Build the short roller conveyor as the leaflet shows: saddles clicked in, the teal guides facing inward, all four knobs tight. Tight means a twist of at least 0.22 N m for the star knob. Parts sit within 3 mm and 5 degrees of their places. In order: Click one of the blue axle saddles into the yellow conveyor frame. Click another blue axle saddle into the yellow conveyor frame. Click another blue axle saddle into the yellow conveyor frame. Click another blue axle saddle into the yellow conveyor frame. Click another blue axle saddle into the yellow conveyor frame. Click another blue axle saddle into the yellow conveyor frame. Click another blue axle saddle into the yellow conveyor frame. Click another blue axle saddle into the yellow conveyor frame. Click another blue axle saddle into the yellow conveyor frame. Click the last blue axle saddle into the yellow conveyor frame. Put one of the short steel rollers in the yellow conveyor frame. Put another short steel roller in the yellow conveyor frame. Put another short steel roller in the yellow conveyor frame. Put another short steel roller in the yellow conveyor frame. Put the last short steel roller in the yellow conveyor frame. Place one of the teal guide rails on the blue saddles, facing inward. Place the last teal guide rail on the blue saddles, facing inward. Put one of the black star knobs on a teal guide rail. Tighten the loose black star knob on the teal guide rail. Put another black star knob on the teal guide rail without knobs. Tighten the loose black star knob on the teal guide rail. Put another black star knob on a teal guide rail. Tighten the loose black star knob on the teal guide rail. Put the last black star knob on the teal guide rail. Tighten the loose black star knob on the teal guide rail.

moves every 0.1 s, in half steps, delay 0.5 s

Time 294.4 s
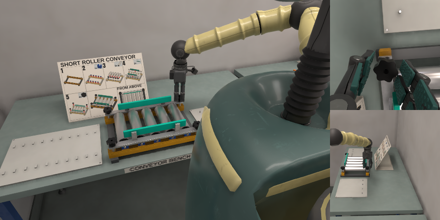C535 R517642488500600500510500401048e628544462

R498498501500394500500
R500502500500394500500e506520504
R500500500500396500500e506522504
R497500499500396500500
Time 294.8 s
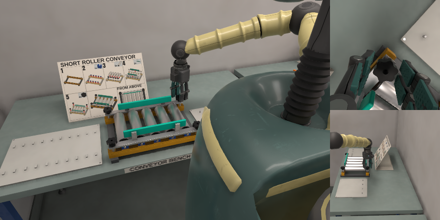C535 R517642488500600500578500437048e630549463

R498500501500398500500e503516503
R500500500502402499500
R500500500502412499460e505516502
R499498498500448500460
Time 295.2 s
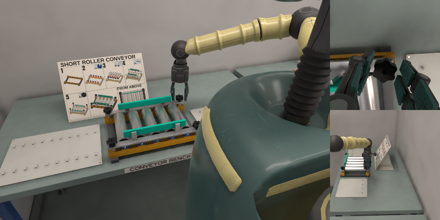C535 R517642488500600500599500511048e631554465

R499500498500482500460
R501500497500498500490
R501500497500508500490
R501500497497540499490
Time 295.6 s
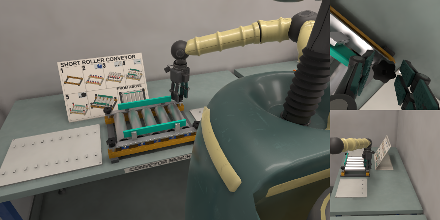C535 R517642488500600501567499575042e632557465

R501500497498574501500e497492499
R501502497500594500500
R501502497500602500500e495486498
R499502498498606501500
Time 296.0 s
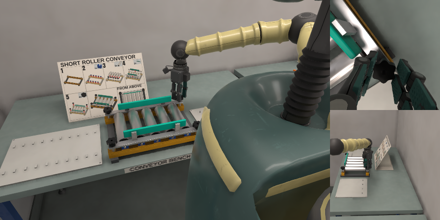C535 R517642488499600501562500579037e632557465

R499502498498608501500e497484497
R499502496500606500500e497484497
R499502496501606502500
R497502499501606502500e494480496
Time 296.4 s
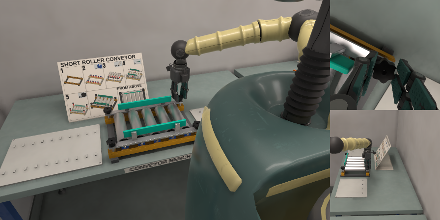C535 R517642488500600501596500527037e631554465

R496502499500606500500e492484496
R496502499500606500500
R496502501501606502500e490478495
R494502502501606502500e492482496
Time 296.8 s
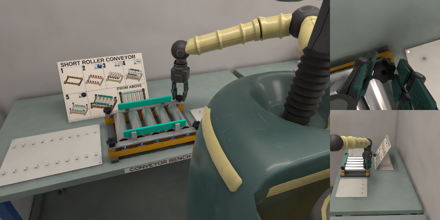C535 R518642488500600500587500450037e630550464

R494502502501606502500
R495502504501606502500e487474494
R495502504500606500500e489476493
R496502506501606502500e487474492
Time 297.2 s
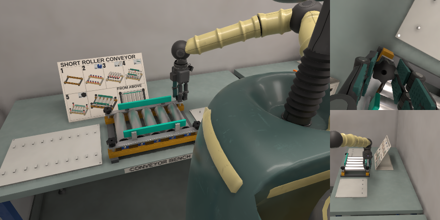C535 R518642487500600500526500403037e629546463

R498502507501606502500e487474492
R498502507503608501500e484470491
R498502507503606501500e484470491
R498502507502606499500
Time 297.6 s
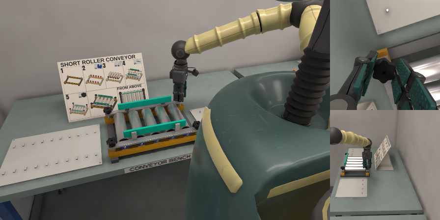C535 R517642487500600500450500413037e626540461

R500502506502606499500e478464487
R500502506502606499500
R502502506502610499500e476462485
R502502506502610499500
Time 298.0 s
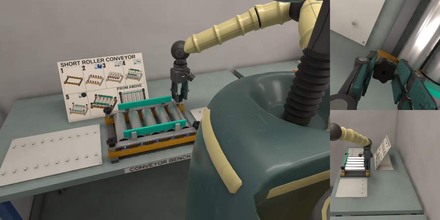C535 R517642487500600500403500474037e623534459

R504502505502604499500e472460482
R505502502502590499514
R505502502502554499511
R504500501502520499500
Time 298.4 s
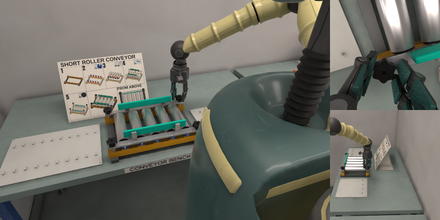C535 R516642487500600500414500551037e617526456

hold
hold
R498500501
hold
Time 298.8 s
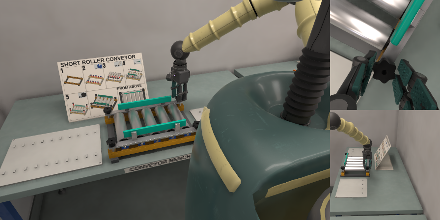C535 R517642488500600500460500592051e612519453

hold
hold
R499500498500460500500e517522511
R499500498500420500500
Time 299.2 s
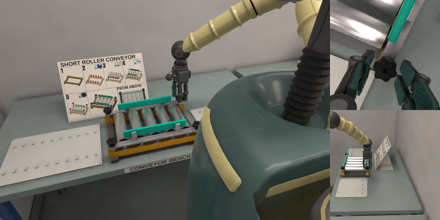C535 R517642488500600501461499592048e612519453

R500502500500402500500e532542518
R498500501500396500500
R498500501499392498500e528542518
R497498499499392498500
R499500498500394500500e522536513
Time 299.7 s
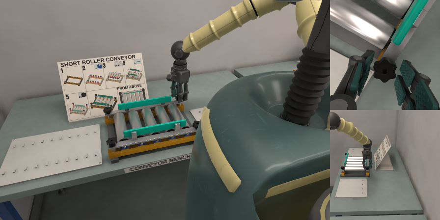C535 R517642487500600501436499577048e615522454

R499500498500396500500e524538513
R500500500500396500500
R500500500500398500500e516530509
R499500498500398500500
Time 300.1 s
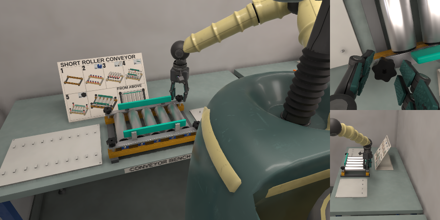C535 R517642488500600500400500508048e620531458

R499502498500396500500e513528508
R500500500502396499500e513530508
R500500500502398499500
R500500500500398500500e511526507
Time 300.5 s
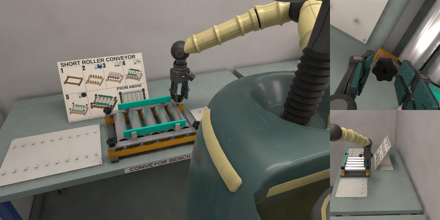C535 R517642487500600500424500435048e625538461

R497500499500396500500
R500500500500396500500e511528507
R501498502500398500500
R500500500500398500500e508524505
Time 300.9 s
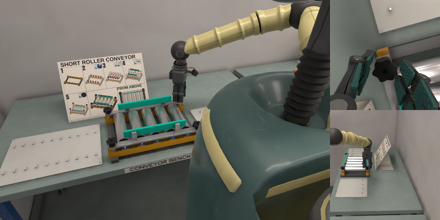C535 R517642487500600501491501400048e627543462

R499500498502396499500
R499500498502396499500e506520504
R497500499500398500500
R498500501499404498500e506522504
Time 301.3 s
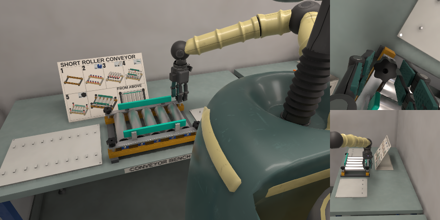C535 R517642488500600500564500423048e630549463

R501500502500424500460
R500500500500460500460
R500498500500490500460
R499498498500500500464
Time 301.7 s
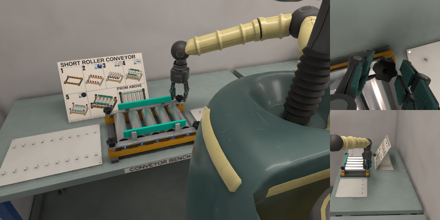C535 R517642487500600500599501490048e631553464

hold
hold
R499498498500518500500
R500498500500556500500e497492499
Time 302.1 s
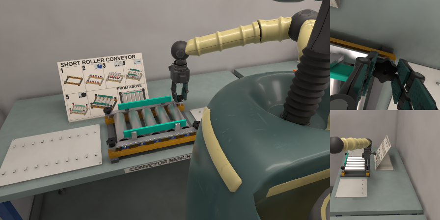C535 R517642488500600500597500525036e631555465

R500500500500586500500
R500500500500598500500e495486498
R500500500500602500500
R498500501500604500500e492480496
R498500501500602500500
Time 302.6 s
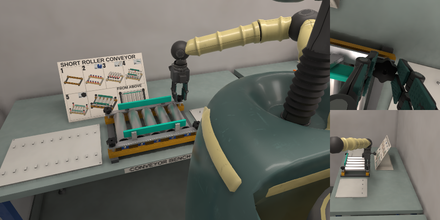C535 R517642488500600500599500514036e631554465

R498500501500602500500e494482496
R498500501500604500500
R497500499501604502500e492478495
R496500499501604502500
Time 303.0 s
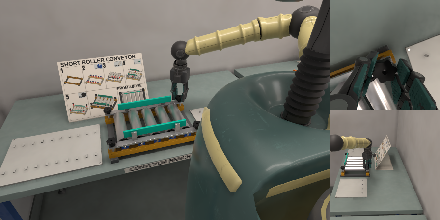C535 R517642488500600500583500444036e630550464

R496500501501604502500e490480495
R496500501501604502500
R496500501501602502500e489476493
R496500501501604502500
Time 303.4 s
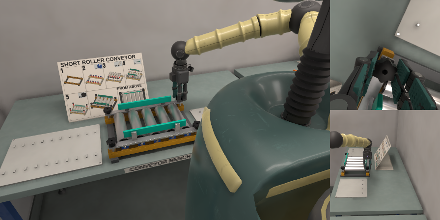C535 R517642487500600500520500402036e628545463

R498500501501604502500e487474492
R498500501501602502500
R499500503501604502500e483470489
R499500503501606502500e483470489
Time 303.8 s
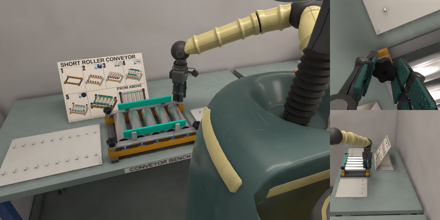C535 R517642487500600500445500416036e625540461

R499500503503606501500e481466488
R499500503503608501500
R499500503503608501500e473460484
R499500503502604499500
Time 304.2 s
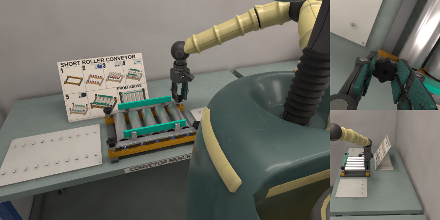C535 R517642487500600500402500479036e622533459

R501500502502596499515e472464482
R501500502502562499512
R501500502502524499500
hold
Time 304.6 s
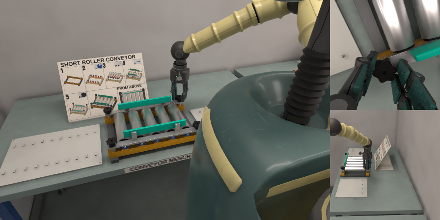C535 R517642487500600500417500556036e617526456

R500498500500500500500
hold
R500500500
hold
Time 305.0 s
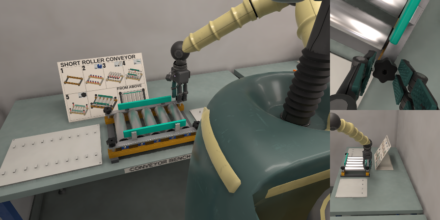C535 R517643488500600500461500592048e613521454

R499500498
hold
hold
R500500500500464500500
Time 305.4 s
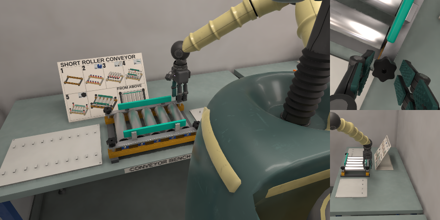C535 R517642488500600500461500592048e613521454

R500500500500426500500e524528513
R500500500500406500500e532538518
R500500500500400500500
R498500501500404500500e524534515
R497500499500416500460
R500500500500450500460e513520506
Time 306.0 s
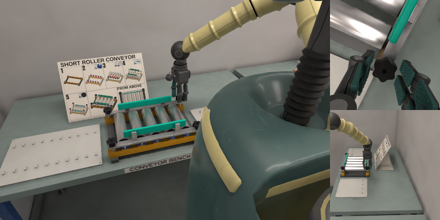C535 R517642488500600500445500583048e615523455

R499500498500484500460
R499500498500498500490
R499500498500500500490
R499500498500500500490
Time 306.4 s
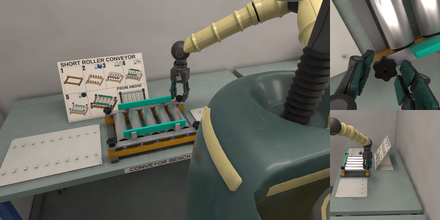C535 R517642488500600500404500527048e620530458

R499500498500504500490
R499500498500524500500
R499500498500544500500e490486495
R499500498500552500500
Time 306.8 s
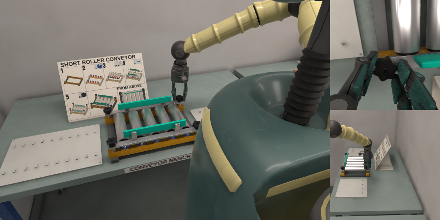C535 R517642488500600500401500512036e621531458

R499500498500554500500e487482494
R497500499500560500500
R497498499500564500500e484478491
R497498499500556500500
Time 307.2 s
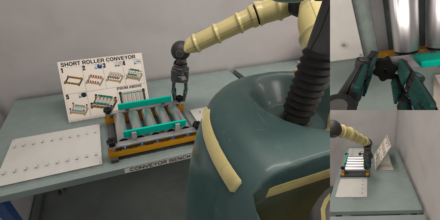C535 R517642488500600500403500524036e620530458

R497498499500544500500
R497498499500526500500
hold
hold
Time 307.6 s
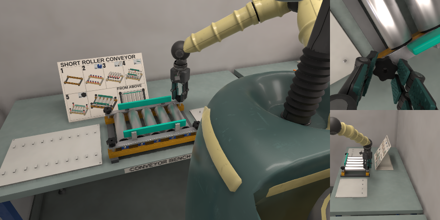C535 R517642488500600500421500562036e617525456

R500500500500500500500
hold
hold
hold
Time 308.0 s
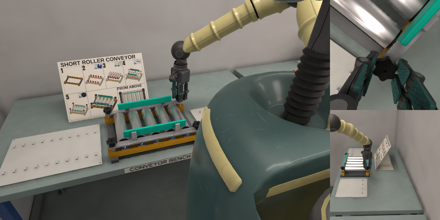C535 R517642488500600500439500579036e615523455

R497500499500500500514
R497500499500500500512
hold
R500500500
R500498500
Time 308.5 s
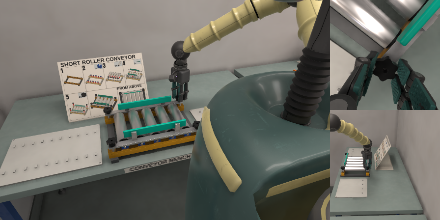C535 R517642488500600500439500579036e615523455

R500478500500502500500
R499452498500500500540e512480487
R500418494500498500540e522468477
R500392489500500500540e527456469
R502386471500500500531e531450461
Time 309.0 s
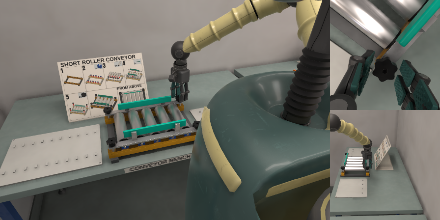C535 R517642488500600500439500579048e615523455

R506396451e531448457
R508420446e526456461
R509446454e521470471
R505474473
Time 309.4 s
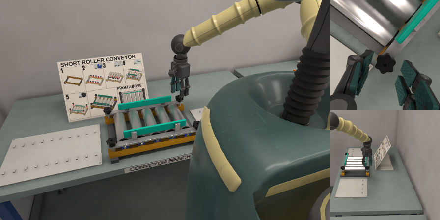C535 R517630487500600500439500579071e619516450

R501492491
hold
hold
hold
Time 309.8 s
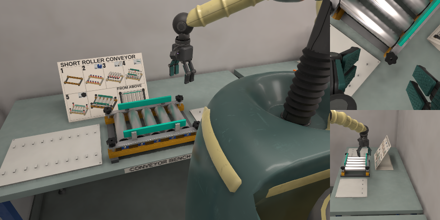C535 R519609478500600501439499579091e626506442

hold
hold
hold
hold
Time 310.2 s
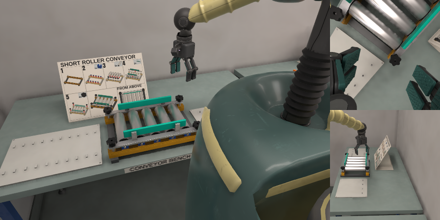C535 R519607475500600500439500579091e626506441

hold
hold
hold
hold
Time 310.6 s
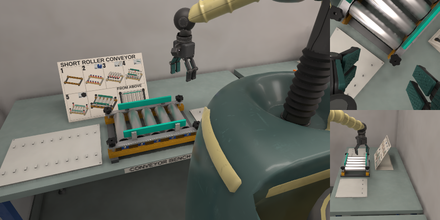C535 R519607475500600500439500579091e626506441

hold
hold
hold
hold
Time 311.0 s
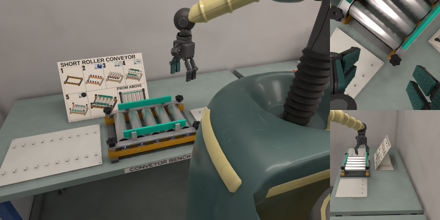C535 R519607475500600500439500579091e626506441

done
